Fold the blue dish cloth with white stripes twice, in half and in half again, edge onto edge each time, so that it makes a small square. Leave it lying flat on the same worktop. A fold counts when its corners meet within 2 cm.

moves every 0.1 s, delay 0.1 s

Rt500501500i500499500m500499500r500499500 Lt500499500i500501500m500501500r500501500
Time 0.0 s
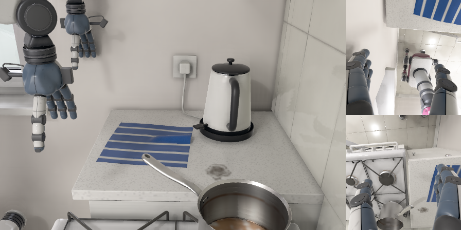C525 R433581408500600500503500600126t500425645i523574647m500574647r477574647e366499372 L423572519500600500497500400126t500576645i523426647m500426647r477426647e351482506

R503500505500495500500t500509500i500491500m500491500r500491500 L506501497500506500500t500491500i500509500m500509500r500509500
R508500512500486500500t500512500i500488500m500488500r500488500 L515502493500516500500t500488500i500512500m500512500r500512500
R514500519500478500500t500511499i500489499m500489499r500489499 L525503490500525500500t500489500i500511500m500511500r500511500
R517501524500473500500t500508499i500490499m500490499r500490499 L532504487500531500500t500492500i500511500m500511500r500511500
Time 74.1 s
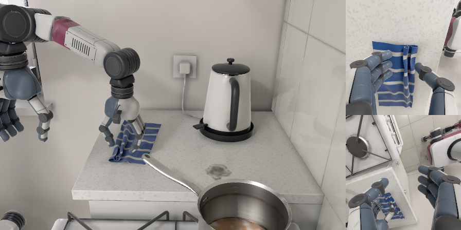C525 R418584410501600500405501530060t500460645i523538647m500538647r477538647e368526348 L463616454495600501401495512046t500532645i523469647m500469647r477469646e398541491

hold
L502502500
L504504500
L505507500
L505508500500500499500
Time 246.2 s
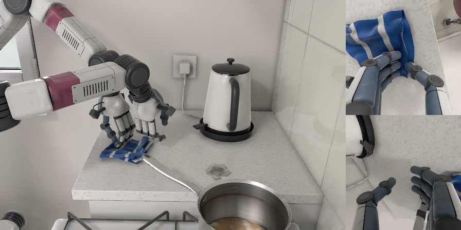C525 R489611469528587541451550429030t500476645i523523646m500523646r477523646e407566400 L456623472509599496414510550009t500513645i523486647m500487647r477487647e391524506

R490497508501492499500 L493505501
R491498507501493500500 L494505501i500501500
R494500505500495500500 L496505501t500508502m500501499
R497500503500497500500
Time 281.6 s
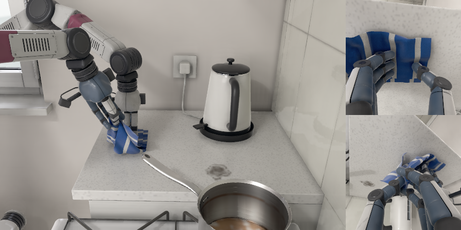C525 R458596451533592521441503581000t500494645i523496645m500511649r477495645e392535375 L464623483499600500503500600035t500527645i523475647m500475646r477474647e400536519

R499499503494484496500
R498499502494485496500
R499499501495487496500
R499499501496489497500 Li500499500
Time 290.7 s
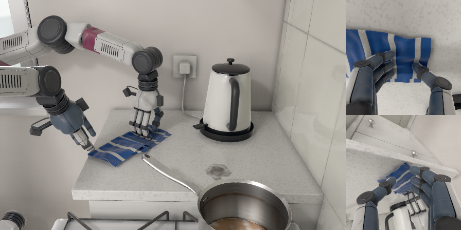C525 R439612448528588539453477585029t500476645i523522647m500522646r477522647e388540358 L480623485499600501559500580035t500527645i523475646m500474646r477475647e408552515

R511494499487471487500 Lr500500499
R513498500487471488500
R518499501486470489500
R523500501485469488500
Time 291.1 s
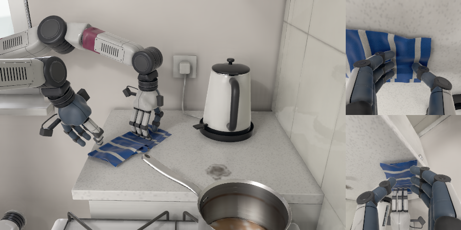C525 R444609447529590533417507556029t500476645i523522647m500522646r477522647e389541360 L480623485499600501559500580035t500527645i523475647m500474646r477475646e408552515

R528501502485467488500
R531501502485465488500 Lr500500501
R532501502485465489500
R531500502485467490500
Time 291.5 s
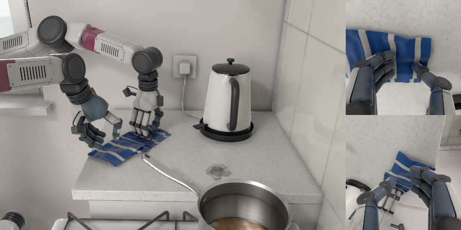C525 R455609447530592527405529507029t500476645i523522647m500522646r477522647e394545366 L480623485499600501559499580035t500527645i523475646m500474646r477475646e408553515

R528501502487471491500
R525501502489476492500
R519501501492482494500 Li500499501
R512501501494488496500
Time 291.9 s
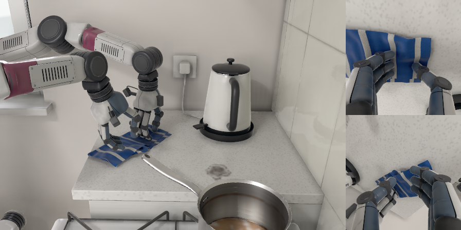C525 R467609448530593522416537461029t500476645i523522647m500522646r477522647e399549374 L480623485499600501559499580035t500527645i523475647m500474646r477475647e408552515

R506500500
hold
R501500500500500500500
Li500499500
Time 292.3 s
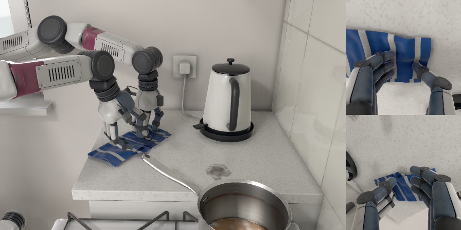C525 R470609448531593521422537450029t500476645i523522647m500522646r477522647e400550376 L480623486499600501559500580035t500527645i523474647m500474646r477475647e408552515

hold
L500502500
L500496500
L500489500
L500479500
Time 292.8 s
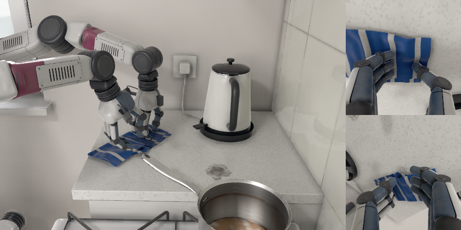C525 R471609448531593521422537450029t500476645i523522647m500522646r477522647e400550376 L480623486499600501559500580035t500527645i523474647m500474646r477475647e408552515

L499471501501498499500i500501500
R500501500 L497461506503494497500
L494453511506490496500
L493455513506489496500
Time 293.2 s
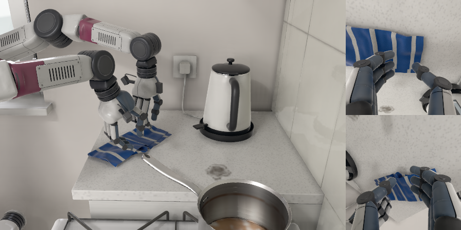C525 R471609448531593521422537450029t500476645i523522647m500522646r477522647e400550376 L479610487501600503556497583035t500527645i523474647m500474646r477474647e405546515

L494464510505491496500e489480504
L497481507503495498500e495490502
Le499498501
L500500500
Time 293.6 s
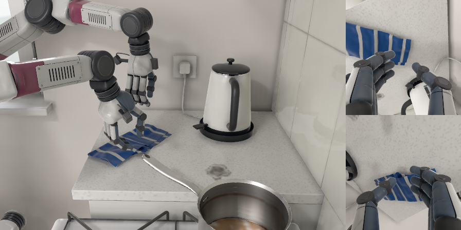C525 R470609448531593521422537450029t500476645i523522647m500522646r477522647e400550376 L477595491506599510545488588035t500527645i523475647m500474646r477475647e400536516

hold
R500499500501501500500t500503500i500497500m500497500r500497500
R497500502503509503500t500505499i500497499m500498500r500497499
R495501505504517507500t500503500i500498500m500498500r500498500
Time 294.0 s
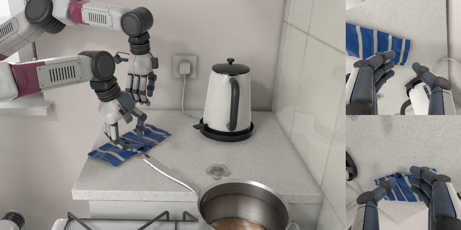C525 R470609448531593521422537450028t500477645i523521647m500522646r477521647e400550376 L477595491506599511545488588035t500527645i523475647m500474646r477475647e400537516

R493501507506525510500t500506498i500497499m500498499r500496499
R492501508507531511500t500511496i500494498m500495498r500494498
R491501509507535512500t500499500i500500501m500499500r500501500
R491502510506537512500i500502501m500501501
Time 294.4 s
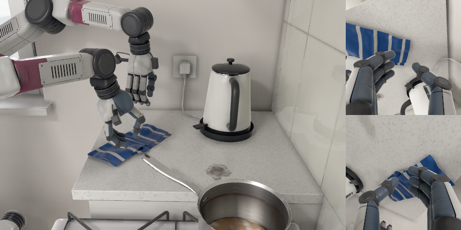C525 R468609451526595519406529484018t500483643i523517646m500518645r477516646e400549379 L477595491506599511545488588035t500527645i523475647m500474646r477475647e400537516

R491503510506538512500t500494502r500503501
R491503509505537512500
R493502508504535511500
R495502508503534510500
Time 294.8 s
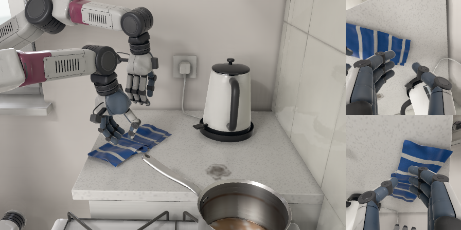C525 R464610454520597516406514532021t500480644i523519647m500519646r477519646e401547386 L477595491506599511545488588035t500527645i523475647m500474646r477475647e400537516

R496503508502533509500
R496504508500533509500
R496504507499533509500
R497504508499534508500
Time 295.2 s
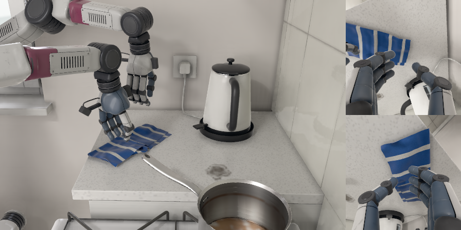C525 R462611458511599511437499578022t500479645i523519647m500519646r477519646e401546394 L477595491506599511545488588035t500527645i523475647m500474646r477475647e400537516

R497505507498533507500
R497506507497531506500
R498506506496528505500
R498506506496525504500
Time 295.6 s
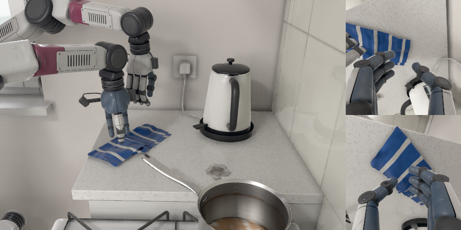C525 R460613461504600504481497598022t500479645i523519647m500519646r477519646e401547403 L477595491506599511545488588035t500527645i523475647m500474646r477475647e400537516

R499507504497519502500
R500508503498513501500
R499510501499507501500
R499512500
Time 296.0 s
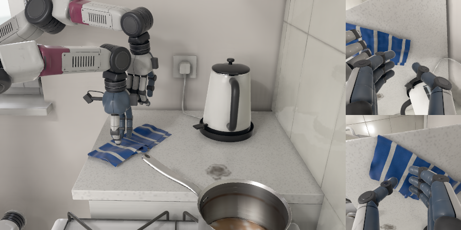C525 R460616463501600499508501600022t500479645i523519647m500519646r477519646e401549409 L477595491506599511545488588035t500527645i523475647m500474646r477475647e400537516

R500512500
R501511500
hold
R500502500
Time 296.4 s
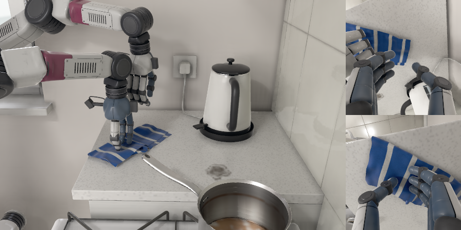C525 R459621463500600499512501599022t500479645i523519647m500519646r477519646e402552410 L477595491506599511545488588035t500527645i523475647m500474646r477475647e400537516

hold
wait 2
R500503500
R500504500
R500504500
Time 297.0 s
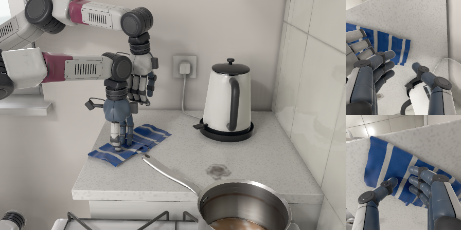C525 R459622463500600499512501599022t500479645i523519647m500519646r477519646e402552410 L477595491506599511545488588035t500527645i523475647m500474646r477475647e400537516

R500503500
R500503500
hold
hold
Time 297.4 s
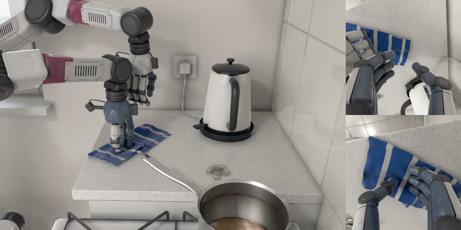C525 R459623463500600499512501599022t500479644i523519646m500519646r477519646e402552409 L477595491506599511545488588035t500527645i523475647m500474646r477475647e400537516

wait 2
R500502491t500500501
R500502482r500501500
R501502474t500499501
R502502470
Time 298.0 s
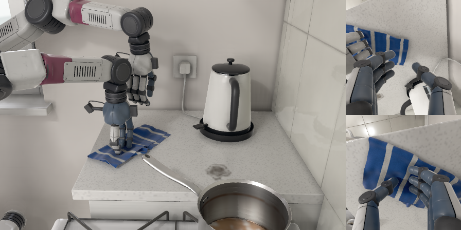C525 R459623460500600499512501599021t500481644i523519646m500519646r477519646e403551406 L477595491506599511545488588035t500527645i523475647m500474646r477475647e400537516

R502502468
R501502468t500497501
R501502467m500500501
R501502466t500496502
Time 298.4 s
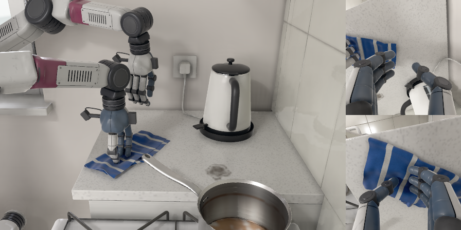C525 R460623447500600499512501599021t500481644i523519646m500519646r477520646e402548395 L477595491506599511545488588035t500527645i523475647m500474646r477475647e400537516

R501502464
R501503463t500496501r500499500
R501503465
R500503468
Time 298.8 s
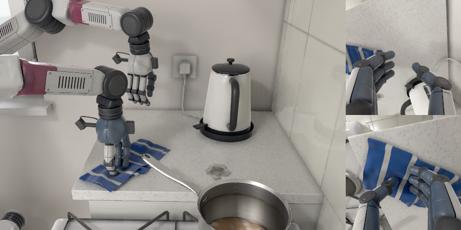C525 R460623434500600499512501599022t500480645i523519646m500519647r477520646e400547384 L477595491506599510545488588035t500527645i523475647m500474646r477475647e400537516

R500503475m500499500
R500503483
R500503491t500497501
hold
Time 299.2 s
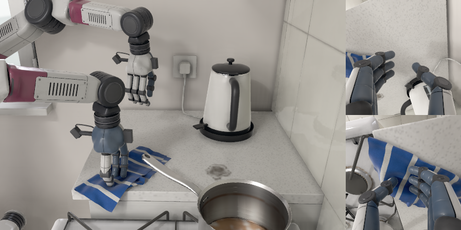C525 R460623422500600499512501599022t500479645i523519646m500519647r477519646e398546376 L477595491506599511545488588035t500527645i523475647m500474646r477475647e400537516

hold
hold
Rm500500499
hold
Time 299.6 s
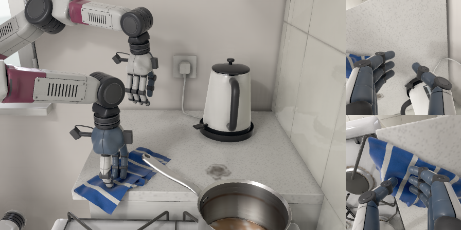C525 R460623422500600499512501599022t500479645i523519646m500519647r477519646e398546376 L477595491506599511545488588035t500527645i523475647m500474646r477475647e400537516

hold
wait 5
R500503496
R500503491
R500502487
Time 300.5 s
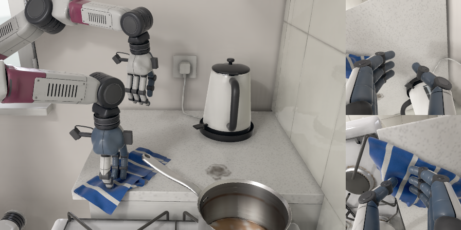C525 R460623421500600498512501599022t500479645i523519646m500519646r477519646e398546375 L477595491506599511545488588035t500527645i523475647m500474646r477475647e400537516

R500502485
R500502487
R500502491t500501500m500501501
R500502495t500502499r500501500
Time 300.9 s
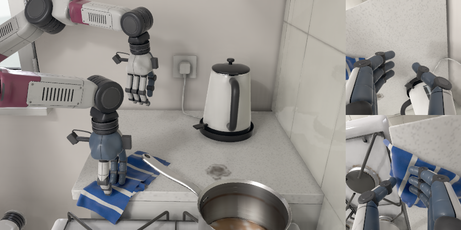C525 R460623415500600499512501599024t500477646i523519646m500519646r477519646e397546372 L477595491506599511545488588035t500527645i523475647m500474646r477475647e400537516

hold
hold
R500502499i500500501
hold
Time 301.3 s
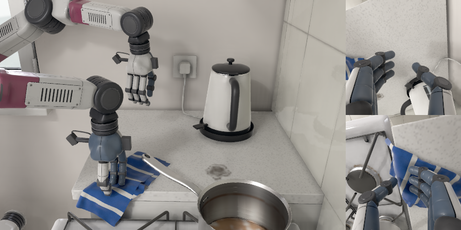C525 R460623415500600499512501599023t500479645i523519646m500519647r477519646e397546371 L477595491506599511545488588035t500527645i523475647m500474646r477475647e400537516

Rr500500501
hold
R500502500m500499500r500499500
R500502502
R500502505
R500502508i500501500
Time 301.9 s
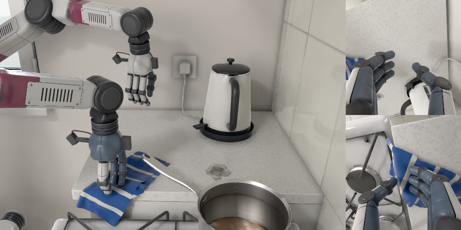C525 R460623415500600499512501599022t500479645i523518647m500518647r477519647e397546371 L477595491506599511545488588035t500527645i523475647m500474646r477475647e400537516

R500502510
R500502512
R500502513r500501500
R500502513i500503501m500502501
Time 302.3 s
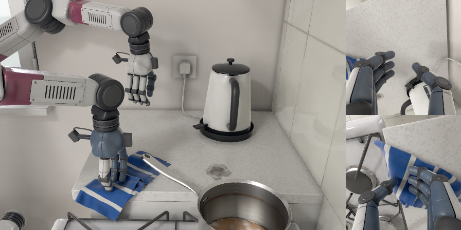C525 R460623419500600499512501599021t500479645i523517646m500518646r477518646e398546374 L477595491506599511545488588035t500527645i523475647m500474646r477475647e400537516

R501502512
R501502511i500503501m500503501r500502501
R500502510i500503501
R500502508i500504501
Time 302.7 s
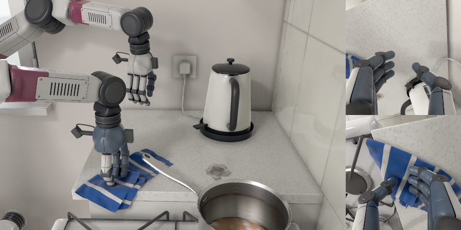C525 R460623423500600499512501599021t500479645i523518646m500518646r477518646e399546377 L477595491506599511545488588035t500527645i523475647m500474646r477475647e400537516

R500502505m500503501
R500502503
hold
hold
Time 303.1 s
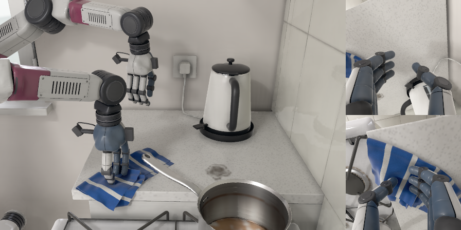C525 R460623426500600499512501599022t500479645i523519647m500519647r477519647e399546379 L477595491506599511545488588035t500527645i523475647m500474646r477475647e400537516

hold
R500496500
R500489500m500503500
R500485501i500499500m500501500
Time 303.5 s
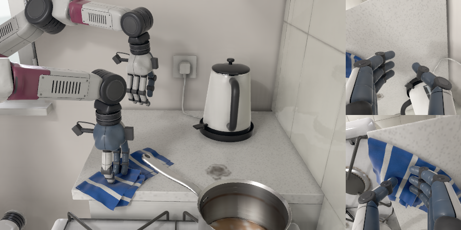C525 R460622426500600499512501599024t500479645i523521647m500520647r477520647e399546379 L477595491506599511545488588035t500527645i523475647m500474646r477475647e400537516

R500487501m500499499r500500499
R500492500
Rr500499500
R500500500m500499500
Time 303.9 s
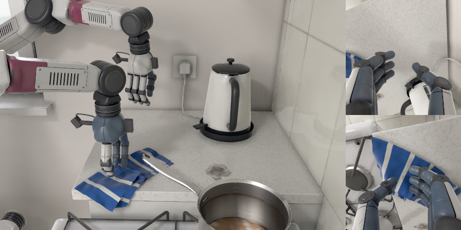C525 R460617426500600499512501599023t500479645i523520647m500520646r477519646e398544379 L477595491506599511545488588035t500527645i523475647m500474646r477475647e400537516

hold
L500500499
R500500499501500500500 L502503495500504499500
R500500498502500500500 L503506490501509498500
R500499497504500499500 L504507486501513498500
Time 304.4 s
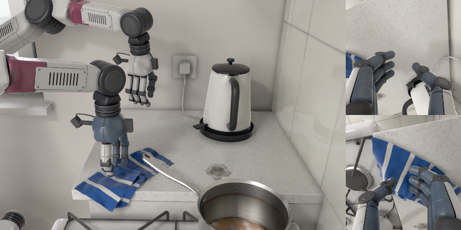C525 R460617425500600500512500599023t500479645i523520647m500519646r477519647e398544379 L478596490507599510548487587035t500527645i523475647m500474646r477475647e400537516

R499498497504500499500 L504508483501515498500
R499498496505500499500 L505509481501516497500
R499499496505500499500 L505510480502517497500
R499499495505500499500 L505510479502518497500
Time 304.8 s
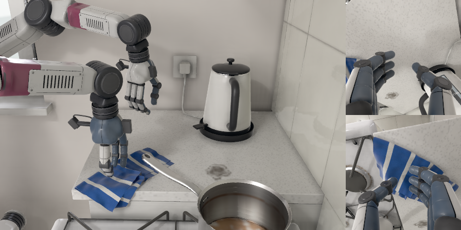C525 R460616424502600506512494599023t500479645i523520647m500519646r477519647e397544374 L480599482513599510566484574035t500527645i523475647m500474646r477475647e401538513

R499499495506500499500 L505511478502518497500
R499498495506500499500 L505511478502518497500
R499499495506500499500 L505511478503517497500
R499499495506500499500 L505510479503516497500
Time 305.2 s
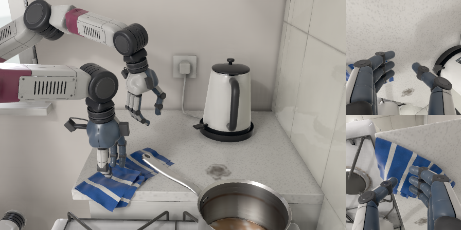C525 R459616422504599514512486598023t500479645i523520647m500519646r477519647e395544368 L482604473520598509582479553035t500527645i523475647m500474646r477475647e402540509

R499500495506500500500 L504511480503515498500
R500499496505500499500 L503510482502513499500
R499500496505500499500 L503509483502511499500
R499500496505500499500 L502508484501509499500
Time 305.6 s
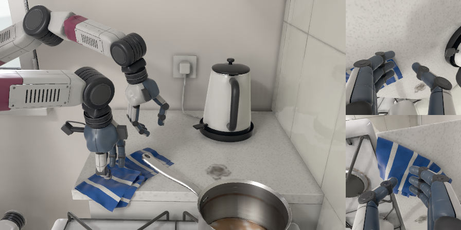C525 R459615421505597522511478597023t500479645i523520647m500519646r477519647e393546362 L483608465524597509591475534035t500527645i523475647m500474646r477475647e403543503

R499501495505500499500 L501508485501508499500
R499501495506500499500 L501508486501508500500
R499500495506500499500 L500507486500507500500
R500501495506500499500 L500506486500507500500
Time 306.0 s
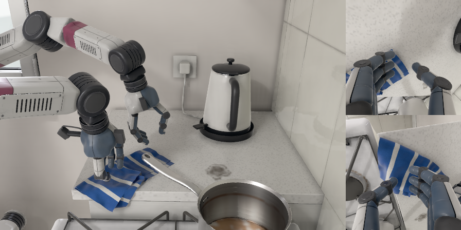C525 R459615419507595530511469595023t500479645i523520647m500519646r477519647e391547357 L484611458525597507594474522035t500527645i523475647m500474646r477475647e404547499

R499501496505500499500 L500506487500507500500
R499502496505500500500 L501507488499506500500
R499501496505500500500 L501507490499505500500
R500501497504500499500 L500507492
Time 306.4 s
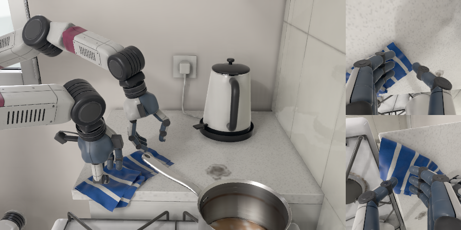C525 R458616417508593536511463592023t500479645i523520647m500519646r477519647e389550352 L484614454526597505595474514035t500527645i523475647m500474646r477475647e404550496

R500500498503500499500 L500506494500502500500
L500507497500502500500
L500508499
R500501500 L500508500
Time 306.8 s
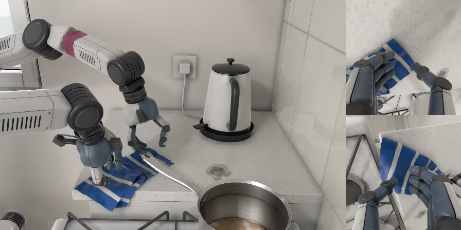C525 R458616417509591540510459591023t500479645i523520647m500519646r477519647e388551349 L484617451526597503596474510035t500527645i523475647m500474646r477475647e404552495

L500507500
L500506500
L500505500
hold
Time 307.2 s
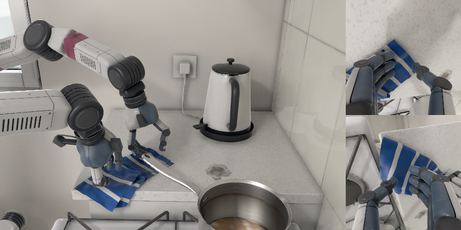C525 R458616416508591540510459591023t500479645i523520647m500519646r477519647e388552349 L484620451526597503596474510035t500527645i523475647m500474646r477475647e405553495

L500501500
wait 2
L501501500
L501503500
L501505500
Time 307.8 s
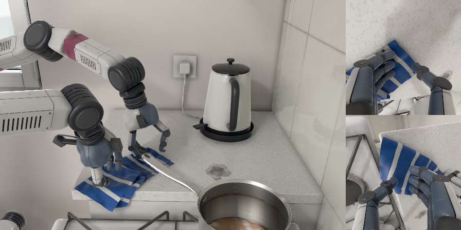C525 R458616417508591540510459591023t500479645i523520647m500519646r477519647e388551349 L484620451526597503596474510035t500527645i523475647m500474646r477475647e405553495

L501504501
L501503501
L501503500i500499500
R500500500
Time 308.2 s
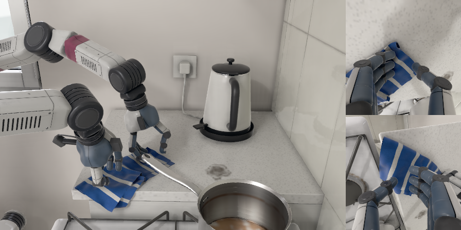C525 R458616416508591540510459591023t500479645i523520647m500519646r477519647e388551349 L484622451526597503596474510035t500527645i523475647m500474646r477475647e405554495

hold
Lr500499500
Lm500500501
hold
Li500498501
Lr500498500
L501502501500499499500
L500503504500497499500i500498501
